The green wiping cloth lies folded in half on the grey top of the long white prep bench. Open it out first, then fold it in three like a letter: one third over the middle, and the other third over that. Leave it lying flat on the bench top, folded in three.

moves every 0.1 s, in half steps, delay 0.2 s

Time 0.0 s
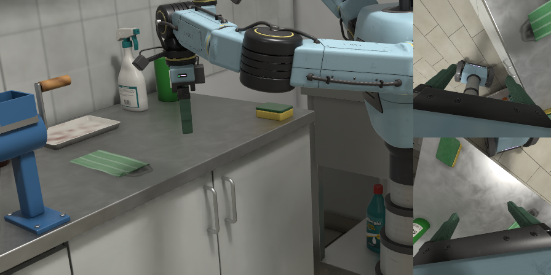C518 R495578666501600500504500400110e566519689 L481594565499600501495499600110e521551502

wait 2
R502500506
R506498516501498502500
R509498526501494502500
R514500535501494502500e523504512
R517502543501492502500e527504514
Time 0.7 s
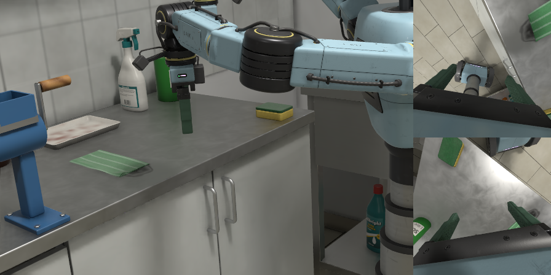C518 R496578668500600500506500400110e567520690 L481594565499600501495499600110e521551502

R523502546501490502500e532512520
R528506552501488502500e538518523
R532510557501484502500e539522525
R532514557501482502500e539528525
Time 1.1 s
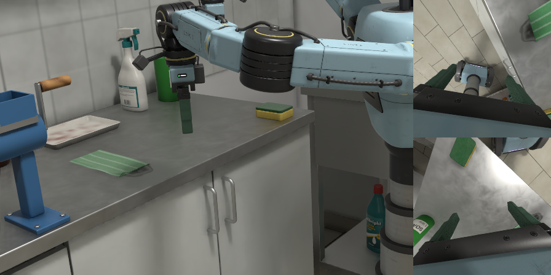C518 R501578678499600501512501401110e573522694 L481594565499600501495499600110e521550502

R535522554500480500500e539534525
R537530550499476498500e537542526
R534536544499470498500e535548526
R531542537499466498500e530552524
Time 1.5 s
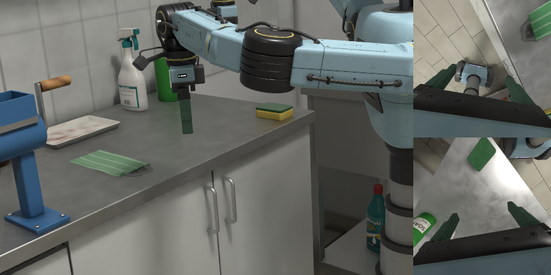C518 R508582690498600500527501404110e582528700 L481594565499600501495499600110e521551502

R526548525496464498500e524558522
R520554515496460498500e514562520
R513558503496454498500e506564516
R504556489494450499500e497564513
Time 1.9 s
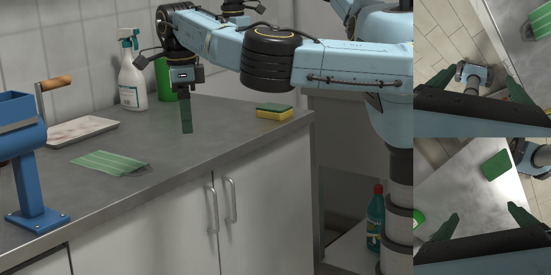C518 R514592697499600496551498414110e589540705 L481594565499600501495499600110e521551502

R495554478496448501500e488570510
R484550469496446501500e475566505
R475544458497444503500
R472538451500444503500e458552496 Le501500502
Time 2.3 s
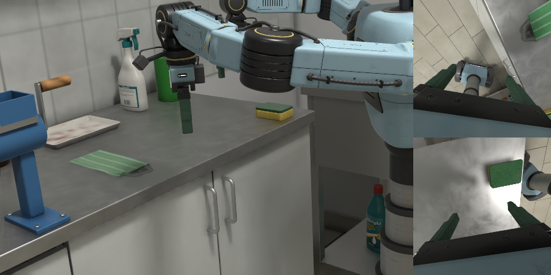C518 R514604694500600492580495440110e589555708 L481594565499600501495499600110e521551502

R467528444501444504500e452546493
R461518441502442506500e444534489
R460514440505442506500e440524485
R459504441508444506500e442514483
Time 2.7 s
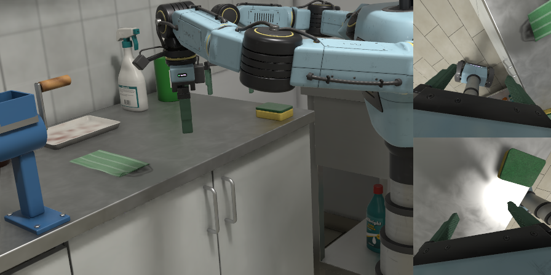C518 R508611683502600492598497480110e580566707 L481594565499600501495499600110e521550502

R461496444509446505500e442508480
R462490445511446507500e444500479
R463486450514450507500e449492480
R469484456515454506500e455492480
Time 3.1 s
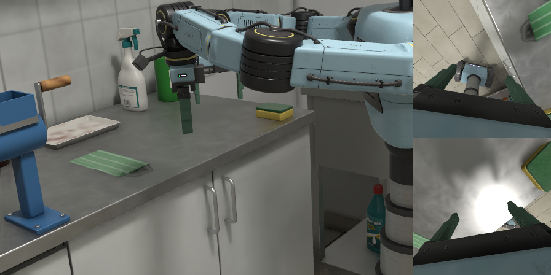C518 R499612670500600498597501523110e567570703 L481594565499600501495499600110e521551502

R472482461515460506500e456486479
R475480466515464506500e463486481
R477480472514468504500e468482483
R482482476511472504500e474482485
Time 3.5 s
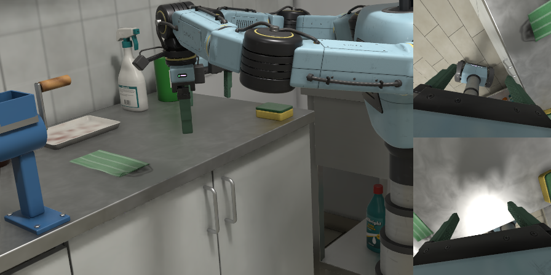C518 R492608660494599508584500555110e556568699 L481594565499600501495499600110e521551502

R485484482511478504500e479486487
R488488486508484504500e484488490
R494492489507490502500e491492495
R496494495504494502500e495494497
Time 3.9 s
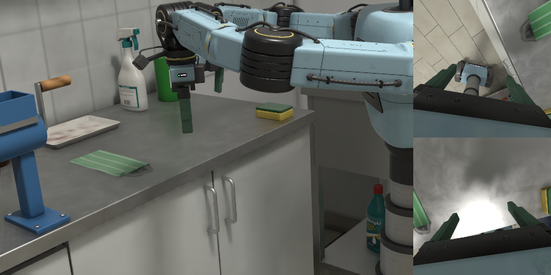C518 R488605656489598516571496570110e550565695 L481594565499600501495499600110e521551502

hold
hold
hold
R476502486500500500460
R450506471500500500460
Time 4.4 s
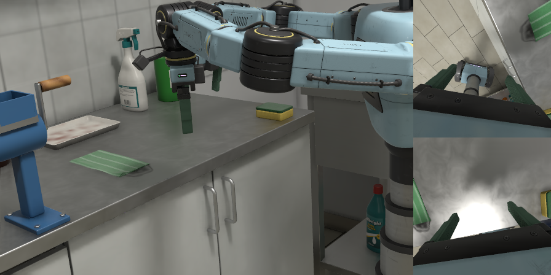C518 R488604655488598518569496573110e549563694 L481594565499600501495499600110e521551502

R427510456499500498460
R414512449500500500460
R410516448500500500464
R408518446
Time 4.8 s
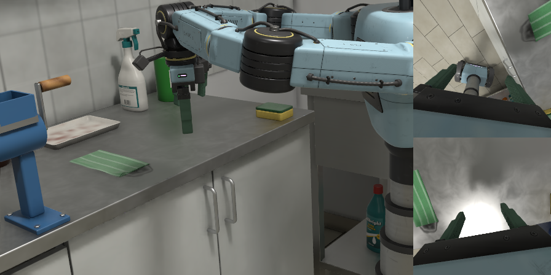C518 R478605649488598517568496573073e540564687 L481594565499600501495499600110e521551502

R407520447
R408524449
R412530448
R418536451
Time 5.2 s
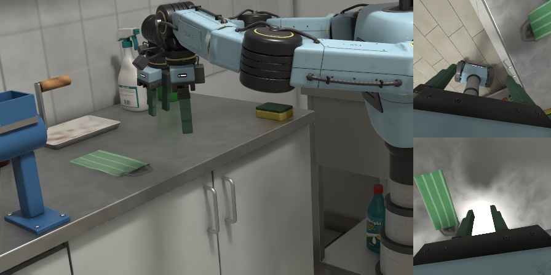C518 R458609638489598517569495573037e525565669 L481594565499600501495499600110e521551502

R432538463
R451536473
R473524486
hold
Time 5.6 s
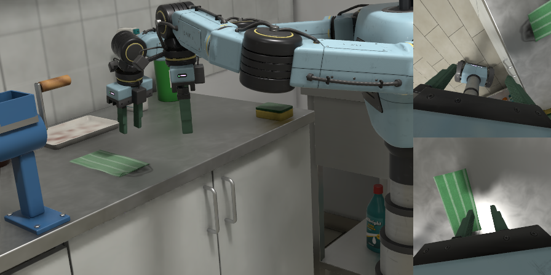C518 R440616627489598517569495573037e516566646 L481594565499600501495499600110e521551502

hold
hold
hold
R494514499
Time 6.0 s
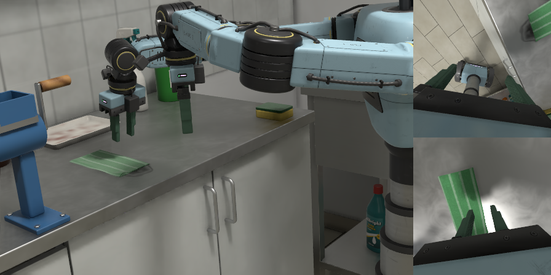C518 R437619626488598517568496573037e515567639 L481594565499600501495499600110e521551502

R490526498500502500500
R491530495
R491528495
R493528498500502500500
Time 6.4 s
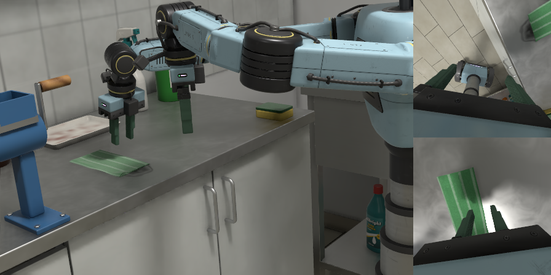C518 R436622626488598517569496572037e514568636 L481594565499600501495499600110e521551502

R497526500
R499524498
R498522501
R499520498
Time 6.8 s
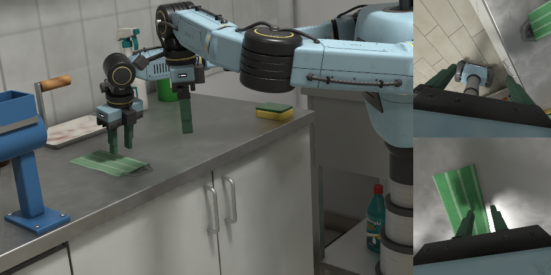C518 R435628625488598517570496571037e514570630 L481594565499600501495499600110e521551502

R500516500
R500510500
hold
hold
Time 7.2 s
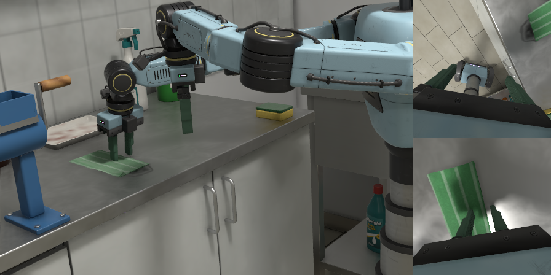C518 R434631625488598518570496572037e514572628 L481594565499600501495499600110e521551502

R516506507497502497500
R535504517495502494500
R551504530494502492500e518508610
R565504534496502493500
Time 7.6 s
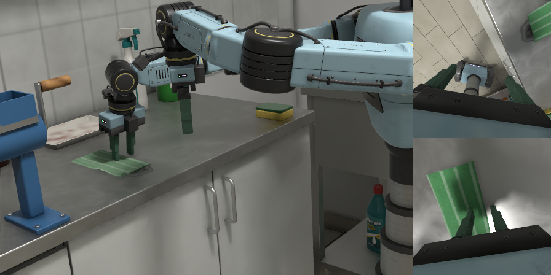C518 R436632625488598516570497571037e515572633 L481594564499600501495499600110e521551502

R575502537496502493500
R580504540494502492500
R585504543492502491500
R588504544492502491500
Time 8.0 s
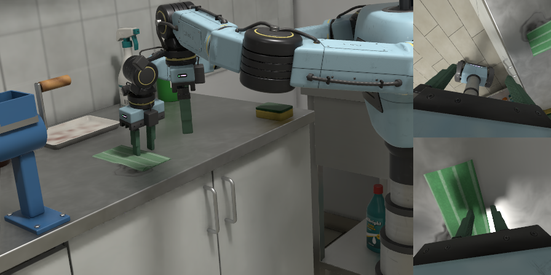C518 R450632633493599512571496571037e520574656 L481594565499600501495499600110e521551502

R588504544494502492500e552500581
R588504544495502491500
R579504539494502489500
R560504528492500491500
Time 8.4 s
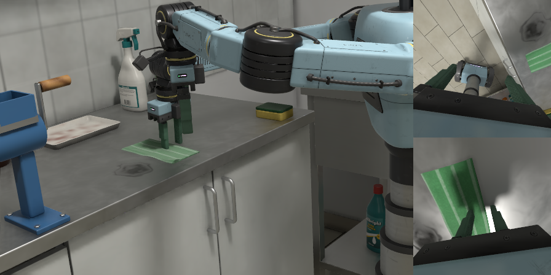C518 R469632642497600507572497570037e531576676 L481594565499600501495499600110e521551502

R534504516495500494492
R513502503
R500502497500500497490
R495502494500500497500
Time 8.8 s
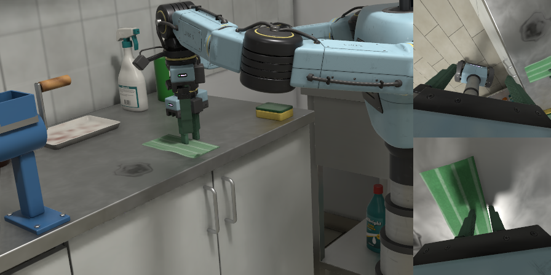C518 R479632646502600503572497569030e540576686 L481594565499600501495499600110e521551502

R494502492500500497490
R494502492
R494502492500500500495
R491504492500500500495
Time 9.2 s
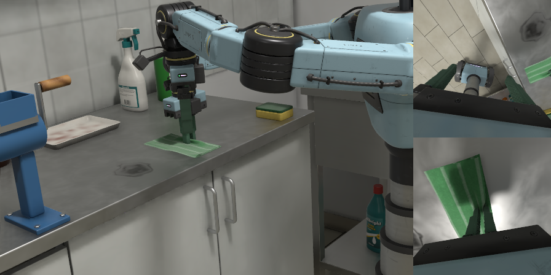C518 R478632645503600503572496569010e539576685 L481594565499600501495499600110e521551502

hold
R497504497
hold
hold
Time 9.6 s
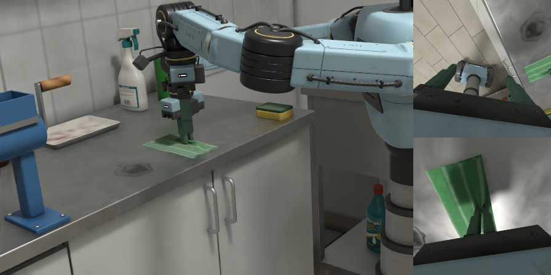C518 R477632644503600503572496569007e537576683 L481594565499600501495499600110e521551502

R500496500
R499484498
R493468495
R487454487
R475446474497500503500
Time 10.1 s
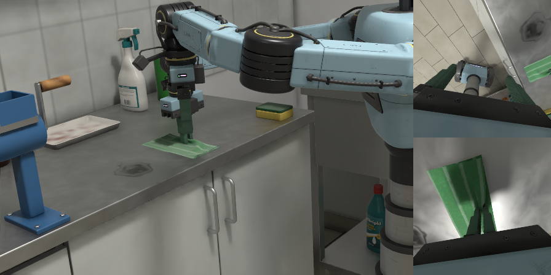C518 R476631644503600503572496569007e537576683 L481594565499600501495499600110e521551502

R462446464495500507500
R449456451497500505500
R440470441
R435496434
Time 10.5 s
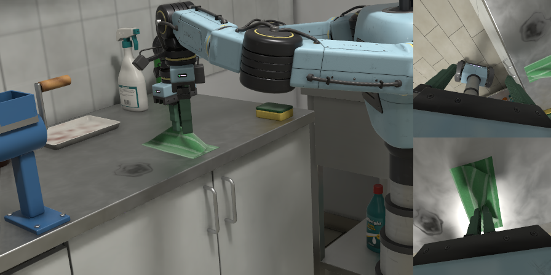C518 R471620638501600501572499569007e532572679 L481594565499600501495499600110e521551502

R435518437
R442538446
R450550453
R463548465
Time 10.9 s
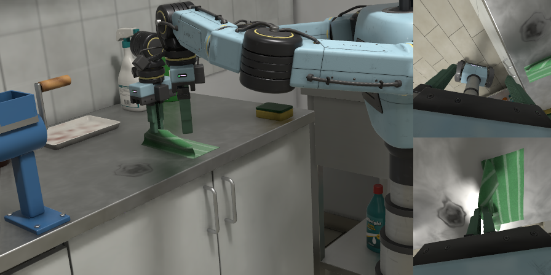C518 R457618625501600500572499569007e522570661 L481594565499600501495499600110e521551502

R475538476500500500527
R488520489
hold
hold
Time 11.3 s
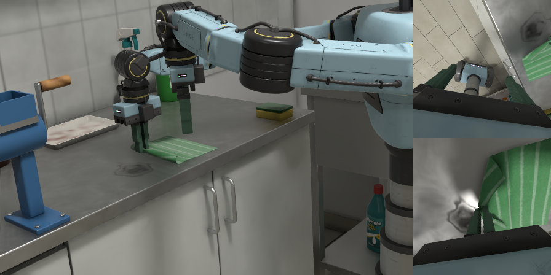C518 R449627617501600500572499569012e517573647 L481594565499600501495499600110e521551502

R497502500498500501500 L500502503501502502460
R485510489497500505500 L489510515502514506460
R476516478492500509500 L479520528505526512460
R474514475491500510500 L470530543507530515460
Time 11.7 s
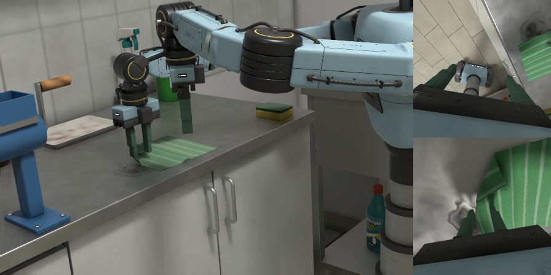C518 R448628616500600500572500570034e517573646 L481594565499600501496499600106e521551502

R476508478491500510500 L464538551506530516464
R483506483492500509500 L461540553506532516500
R490504491495500507507e501496504 L462540555506532516500
R493490501505502506500 L464542553506530516500
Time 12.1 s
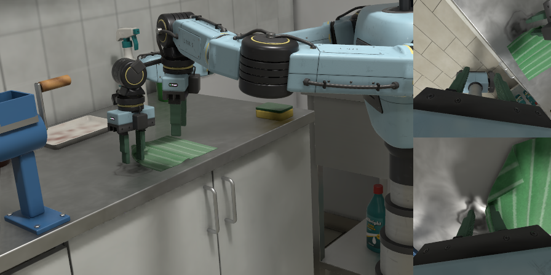C518 R443631611493600494572509569034e516575643 L475600573489599506517496598048e520555507

R492472512515502508500 L464542551507530515500
R485460526520502509500 L464544551508532516500
R476456540522502508500 L464544553507532518500
R470468551521500506500 L464544553506530516500
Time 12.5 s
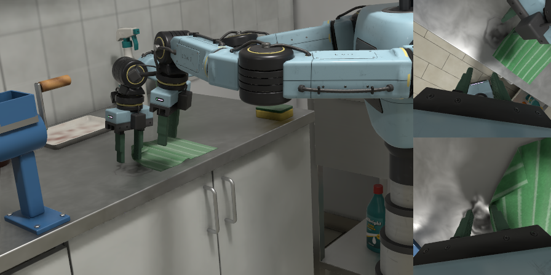C518 R441629611487599497572511569041e516573643 L467609585481597514541495591041e520561516

R465482555521500506500 L467544551506530516500
R470496548522502508500 L473536543508532516500e506524529
R478504534520502509500 L479526531507530515500e506518516
R488506517512500505500 L488514517503518510500e504510507
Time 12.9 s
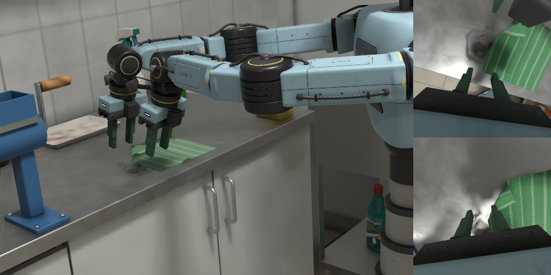C518 R435622622482598513572504570041e515568639 L459619596474594523561498579041e521568526

R497504505504500502500
L497500500501500502500
hold
R503500500499502498479 L500500500
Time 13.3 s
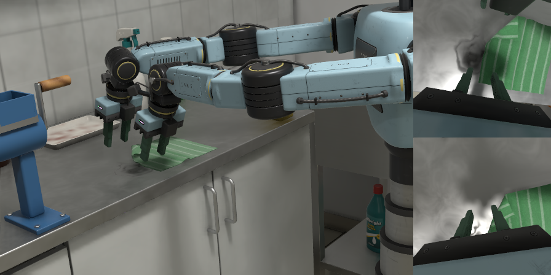C518 R432622627479595522572500569041e515568637 L456622601471591530572501569041e522570528

R522500508495508494500
R546500514490514491500
R567502525488516489500
R581504532487518487500
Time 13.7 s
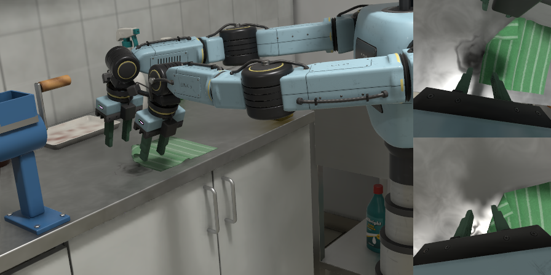C518 R434622627481596521574500567041e515568639 L456622601470591530572500569041e522570528

R587508532487518487500
R584516529486518486500e538512583
R565524522486518486500
R543532514488516486500
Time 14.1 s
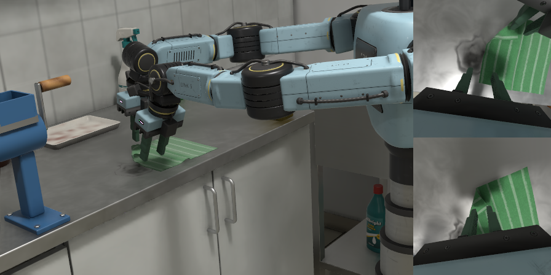C518 R450623633491599514582499557020e521571660 L456622601470591530572500569041e522570528

R519532505492510491500
R506528501
R499516498
R497508500500500500520
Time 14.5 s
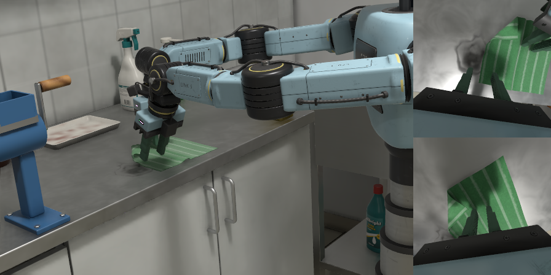C518 R460629636500600507588497548020e525574668 L456622601470591530572500569041e522570528

R488502502
R483500504500500500535
R474500503
R470500501500500503530
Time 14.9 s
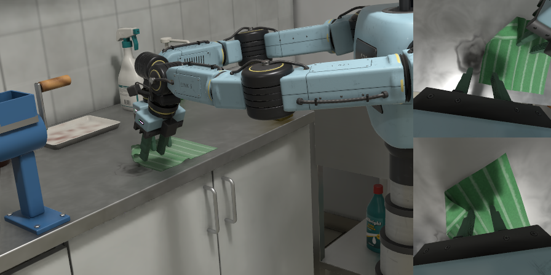C518 R459632636500600506588497548040e525575667 L456622601470591530572500569041e522570528

R468498503501500504500
R467496504505500506530
R465498505509498508500
R464498504510496509512
